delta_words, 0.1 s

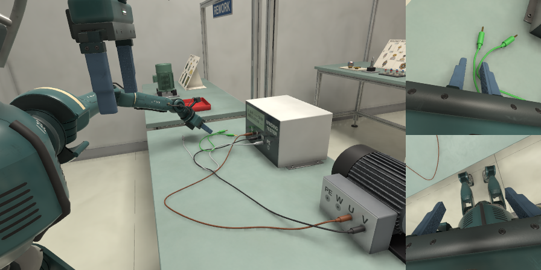R -125 77 370, 0 100 0, 3 0 -100, 110. L -4 440 1144, 63 71 33, 45 0 -89, 26. Base. Camera 469, -2 38 93, 100 6 0

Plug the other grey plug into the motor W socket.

R right 0 L left 10 up 9 near 5 ccw 7 B500500500
